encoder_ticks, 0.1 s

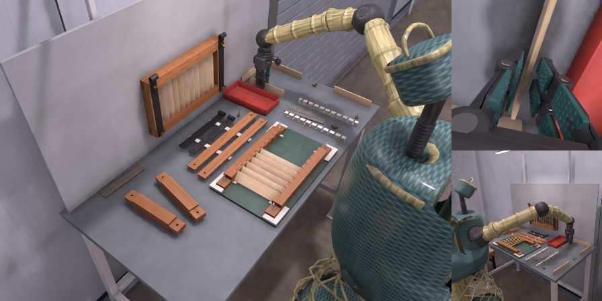R joints 121 37 26 72 -48 -61 6, 886 -475 31, 0 -1 -100, -8 100 -1, 20. Torso joints 596. Base. Camera -73 884 1127, 48 -54 -69, -75 -66 0
3421,2466,2346,2865,1496,1350,2113,20,596,0,0,2048

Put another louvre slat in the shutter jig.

3421,2466,2346,2865,1496,1350,2113,0,596,0,0,2048
